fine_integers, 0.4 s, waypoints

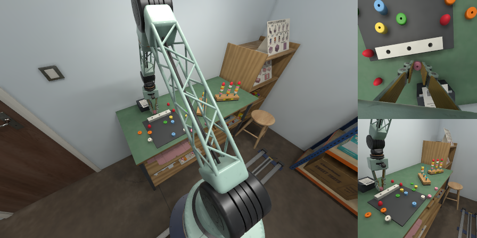R 864 -82 42, 1 0 -100, 29 96 0, 26. Camera 48 167 785, 59 -37 -72, -54 -84 0
86374,-8180,4191,4662,31010,1,2560

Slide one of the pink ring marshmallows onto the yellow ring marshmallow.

86259,-8682,9029,4664,31029,2,2193
